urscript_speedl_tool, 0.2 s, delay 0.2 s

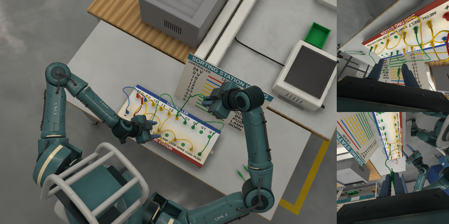R 138 969 325, -45 86 25, -49 0 -87, 10. L -45 1289 301, 59 79 16, -27 0 96, 49. Base. Camera 1511, 1 96 28, 100 -1 0

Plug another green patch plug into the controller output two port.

speedl(in_tool([-0.018, -0.004, 0.016, -0.01, 0.03, -0.02]), a=5) # right
rq_move(255) # right
speedl(in_tool([0.000, 0.000, 0.000, 0.00, 0.00, 0.00]), a=5) # left
rq_move(141) # left
set_base([0.000, 0.000, 0.00])
